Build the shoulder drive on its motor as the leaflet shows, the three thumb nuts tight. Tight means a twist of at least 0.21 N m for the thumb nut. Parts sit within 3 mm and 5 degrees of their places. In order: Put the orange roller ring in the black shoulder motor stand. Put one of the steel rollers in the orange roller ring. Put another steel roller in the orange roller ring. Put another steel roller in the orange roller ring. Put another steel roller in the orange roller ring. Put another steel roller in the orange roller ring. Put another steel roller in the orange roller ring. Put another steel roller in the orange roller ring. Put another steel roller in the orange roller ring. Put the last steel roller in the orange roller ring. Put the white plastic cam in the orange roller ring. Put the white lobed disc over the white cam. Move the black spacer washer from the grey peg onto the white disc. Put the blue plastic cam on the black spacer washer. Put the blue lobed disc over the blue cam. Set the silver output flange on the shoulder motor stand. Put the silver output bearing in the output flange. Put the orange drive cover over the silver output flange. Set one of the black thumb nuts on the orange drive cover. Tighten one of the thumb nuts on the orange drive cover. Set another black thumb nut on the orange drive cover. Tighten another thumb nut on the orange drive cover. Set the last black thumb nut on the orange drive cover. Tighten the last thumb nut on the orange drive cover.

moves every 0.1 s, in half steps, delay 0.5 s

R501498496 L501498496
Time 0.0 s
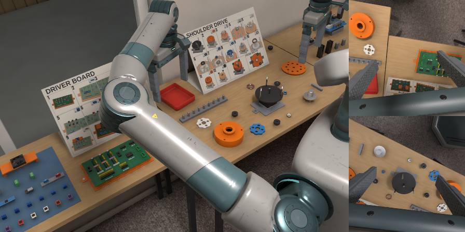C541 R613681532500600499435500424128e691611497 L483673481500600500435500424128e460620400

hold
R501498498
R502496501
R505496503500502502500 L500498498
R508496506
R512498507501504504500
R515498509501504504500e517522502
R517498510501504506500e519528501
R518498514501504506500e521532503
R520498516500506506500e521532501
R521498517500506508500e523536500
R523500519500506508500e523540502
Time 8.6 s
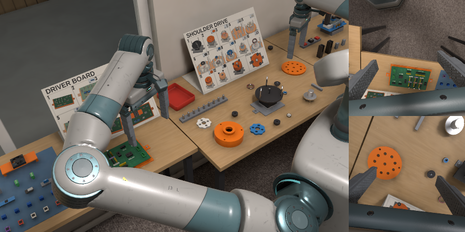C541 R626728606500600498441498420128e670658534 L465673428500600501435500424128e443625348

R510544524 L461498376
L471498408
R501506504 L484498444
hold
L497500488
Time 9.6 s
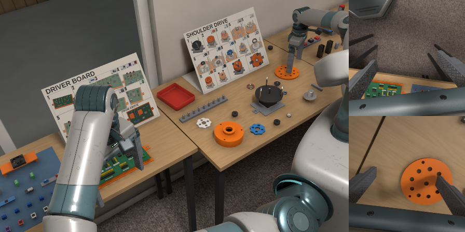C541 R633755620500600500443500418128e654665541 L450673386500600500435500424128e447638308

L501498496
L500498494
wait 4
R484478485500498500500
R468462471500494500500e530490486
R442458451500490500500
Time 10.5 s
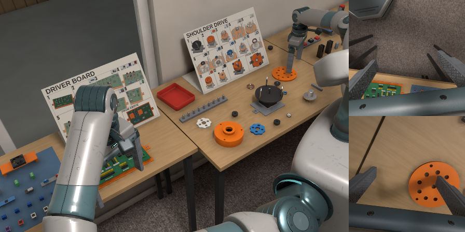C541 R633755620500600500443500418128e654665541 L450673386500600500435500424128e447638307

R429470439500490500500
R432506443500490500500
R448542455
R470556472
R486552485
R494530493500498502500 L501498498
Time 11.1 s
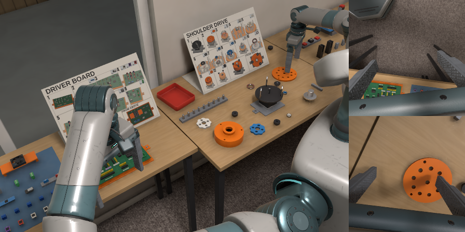C541 R627750616500600500446500416128e660663539 L450673386500600500435500424128e447638307

R499514496
hold
hold
hold
R501496498500500500460
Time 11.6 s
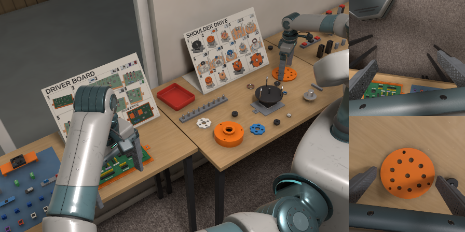C541 R619758609501600500449500414128e660665539 L450673386500600500435500424128e447638307

R501496498500500500460
R501496498500500500490
R500496498500500500490
R500496498500500500490
hold
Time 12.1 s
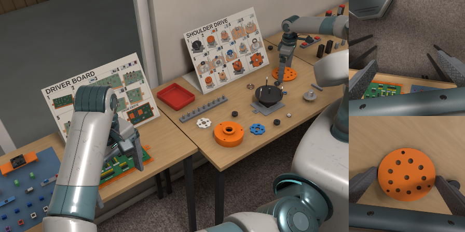C541 R619759609500600500449500414123e660666539 L450673386500600500435500424128e447638307

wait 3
R499476496
R495452489
R482422468500504500500e526476487
R466400438500506500500e541474482
R451392413500510500500e546476478
R443390395500514500500e548482476
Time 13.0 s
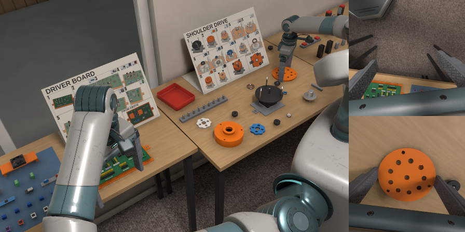C541 R619759609500600500449500414119e660666539 L450673386500600500435500424128e447638307

R436394386498516500500
R435398382498518500500
R436412384498516500500
R438428386498516500500
R432454379498516500500
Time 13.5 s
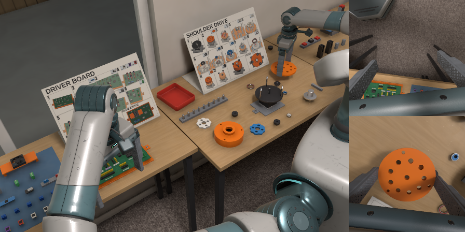C541 R612741598500600501446501416119e668662535 L450673386500600500435500424128e447638307

R426474370498514500500
R425490366498514500500
R429500373498512500500e472484513
R444508399e474484513
R461512427e480484509
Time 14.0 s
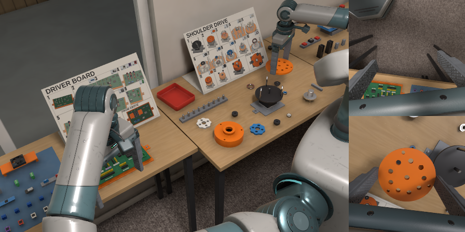C541 R599725576500600501436501423119e673660532 L450673386500600500435500424128e447638307

R479512456496502501500e482494509
Re489498505
hold
hold
R500496498
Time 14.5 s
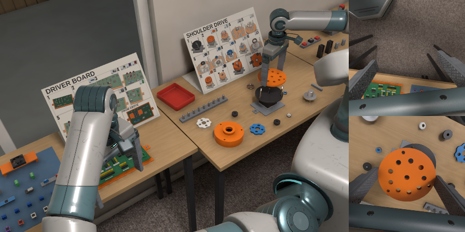C541 R587725555500600501431501428119e669658534 L450673386500600500435500424128e447638307

hold
hold
hold
R502498500
hold
hold
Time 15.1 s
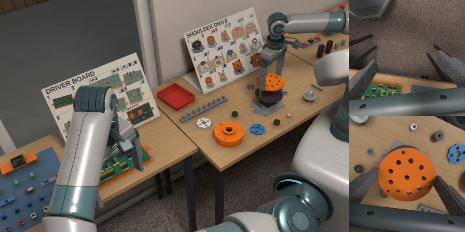C541 R585726552500600500431500428119e668658535 L450673386500600500435500424128e447638307

R502500500
R504500501
R504502501
R504506499
R502508500
R501512498
R501512498
R501512498
R501512498
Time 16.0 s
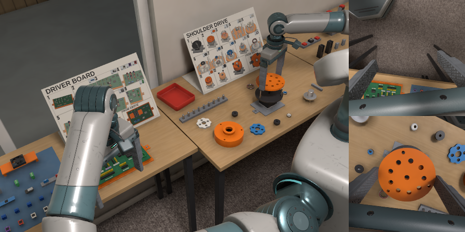C541 R586727553500600500431500428119e669658534 L450673386500600500435500424128e447638307

R501512498
R501512498
R501512498
R500512498
R500512498
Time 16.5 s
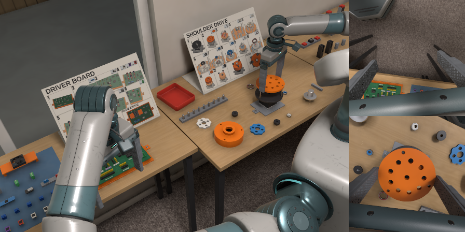C541 R586730553500600500431500428119e669659535 L450673386500600500435500424128e447638307

R501498498
hold
hold
hold
hold
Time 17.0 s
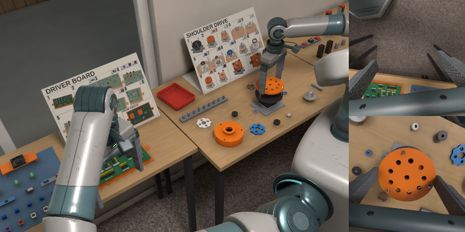C541 R586732553500600499431500428119e669659535 L450673385500600500435500424128e447638307

hold
R500498498
hold
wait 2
R501498498
hold
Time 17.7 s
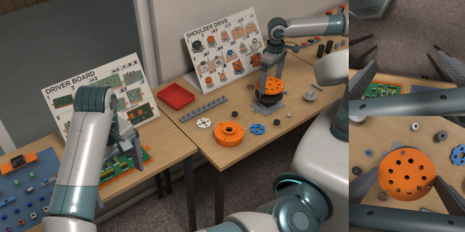C541 R586732553500600500431500428119e669659535 L450673386500600500435500424128e447638307

R501500498
R501504498
R501508498
R501512498
R501498498
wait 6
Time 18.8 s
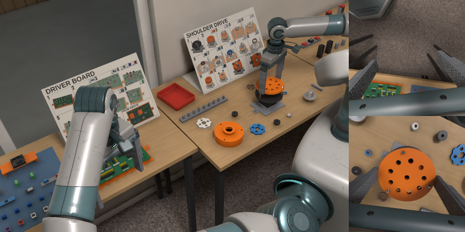C541 R586732553500600500431499428119e669659535 L450673386500600500435500424128e447638307

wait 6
R501502498
R501506498
R502512500
R502516500
R501498498
hold
hold
hold
hold
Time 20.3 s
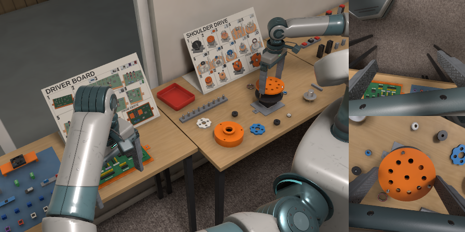C541 R586732553499600499431499428119e669659535 L450673385500600500435500424128e447638307

hold
R501498498502500500500
hold
R501498498504500501500
hold
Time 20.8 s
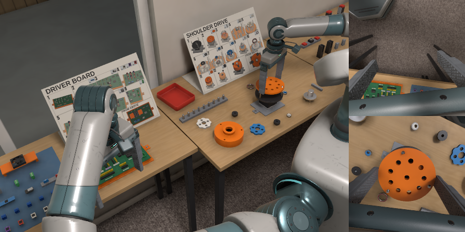C541 R586732553500600500431500428119e669660534 L450673386500600500435500424128e447638307

hold
hold
hold
R500504498
R500508498
R500512498
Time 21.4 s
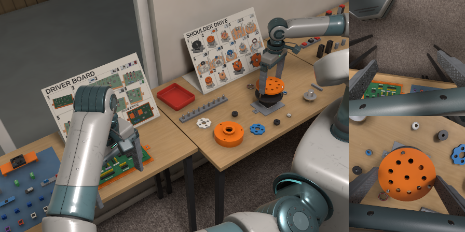C541 R586732553499600502431501428119e669660534 L450673386500600500435500424128e447638307

R501498498
hold
hold
hold
hold
hold
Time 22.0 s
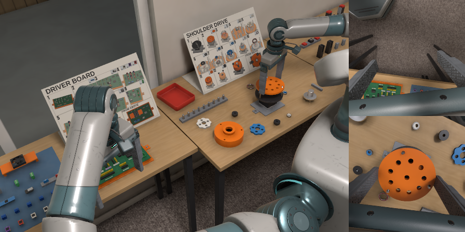C541 R586732553500600502431502428119e669660535 L450673385500600500435500424128e447638307

hold
R500494498
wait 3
R502500500
R502506500
R502510500
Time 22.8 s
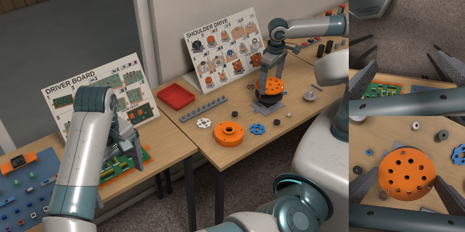C541 R586732553500600502431501428119e669660534 L450673386500600500435500424128e447638307

R501512498
R501512498
R501512498
R501514498
R501514498
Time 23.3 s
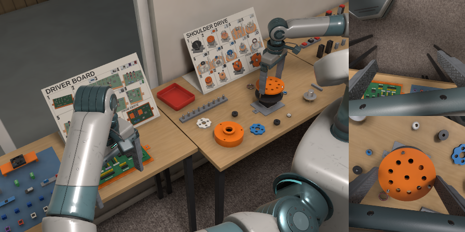C541 R586732553500600502431501428119e669660534 L450673386500600500435500424128e447638307

R500514498
R500512498
R500512498
R501512498
R501512498
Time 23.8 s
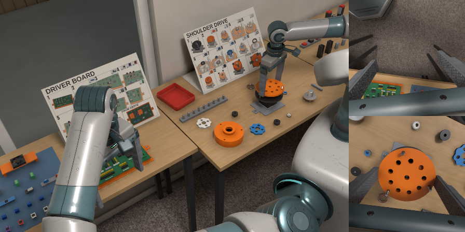C541 R586735553500600502431501428119e669661534 L450673386500600500435500424128e447638307

R501512498
R502512500
R502512500
R500512498
R500512498
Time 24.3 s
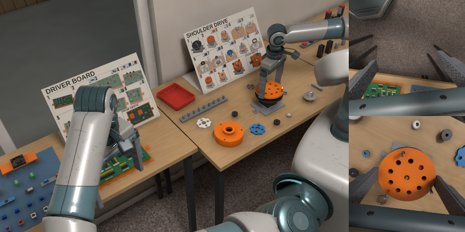C541 R586738553500600502431501428119e669661535 L450673386500600500435500424128e447638307

hold
hold
hold
hold
hold
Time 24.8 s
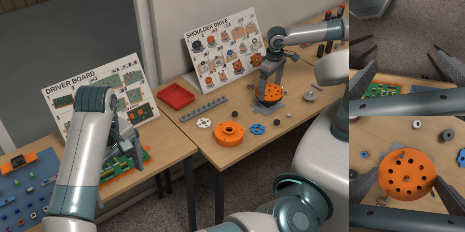C541 R586741553499600502431501428119e669662535 L450673386500600500435500424128e447638307

R501500498500500500510
hold
hold
hold
R502492500
R502476500
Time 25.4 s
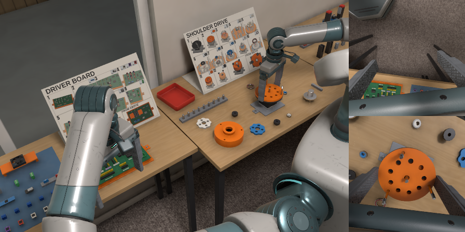C541 R586742553499600502431501428128e669662535 L450673386500600500435500424128e447638307

R500452500
R498426499
R486412501500498500500
R461420510500492500500e461464516
R431438519500480500500
R396464528500466498500
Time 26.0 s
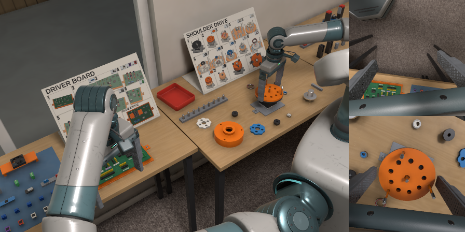C541 R586739553499600501431501428128e669662534 L450673386500600500435500424128e447638307

R373484536500456498460
R363508538500448498460
R367532536500442500460
R376562533500440500460
R386584531500440500460e368516523
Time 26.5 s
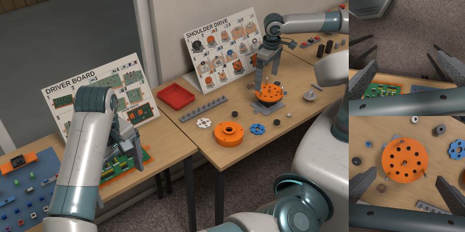C541 R577726555499600501437500422128e661656538 L450673386500600500435500424128e447638307

R398598530500446500460
R412594526500454500468
R431578519502468501500
R452556514502480501500
R475532506
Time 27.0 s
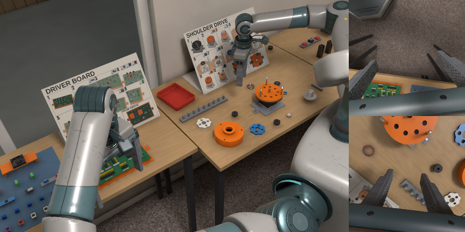C541 R552733563500600500470500405048e634653545 L450673386500600500435500424128e447638307

hold
hold
R500500500
hold
hold
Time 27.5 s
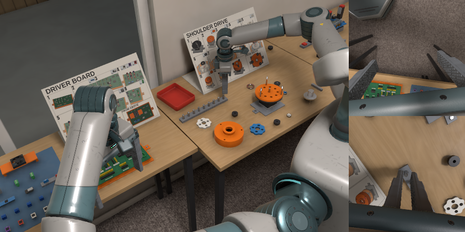C541 R538747567501600500491500400016e618658546 L450673386500600500435500424128e447638307

R502516500
R501532498
R503542497
R501536498
R502524500
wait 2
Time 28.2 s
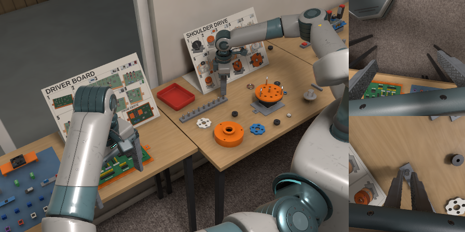C541 R538749567500600500492500400016e617660546 L450673385500600500435500424128e447638307

hold
R502498500500500500484
hold
hold
R501498498
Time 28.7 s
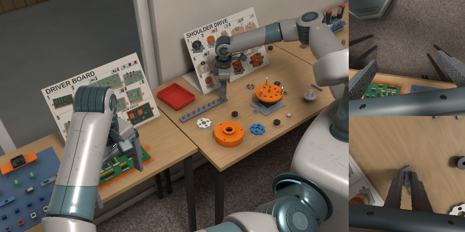C541 R538755567500600500492500400016e617662547 L450673386500600500435500424128e447638307

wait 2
R501478498e496484499
R504456499
R520428497
R543412491
R581410486
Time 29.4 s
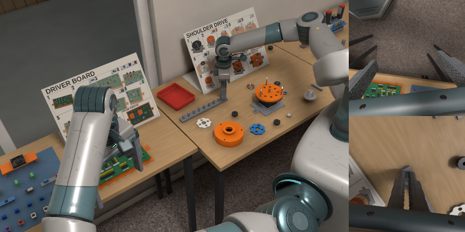C541 R538755567501600500492500400009e617662547 L450673386500600500435500424128e447638307

R613416480500502500500
R636424476
R646430474498504500500e644492474
R650434475e646498465
R652438474498504499500e642504458
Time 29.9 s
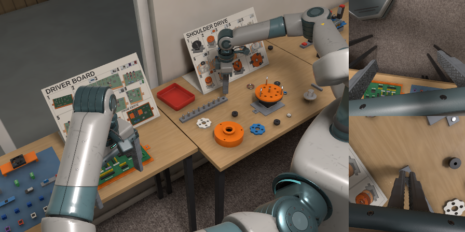C541 R543743566500600501492501400009e624656546 L450673386500600500435500424128e447638307

R652454472
R646472474
R622504478
R591532483
R555548488
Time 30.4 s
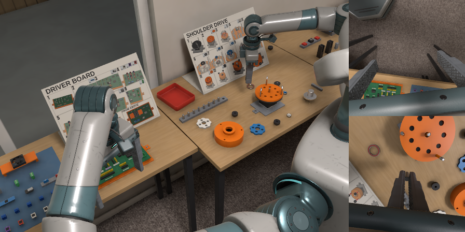C541 R570729562499600501490501400009e653655541 L450673386500600500435500424128e447638307

R527550493
R510534498
hold
hold
hold
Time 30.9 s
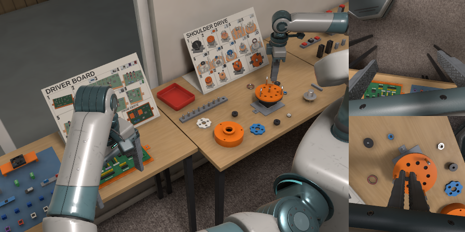C541 R592730558500600500489500401009e673662532 L450672386500600500435500424128e447638307

hold
R501498498
hold
R501500498
hold
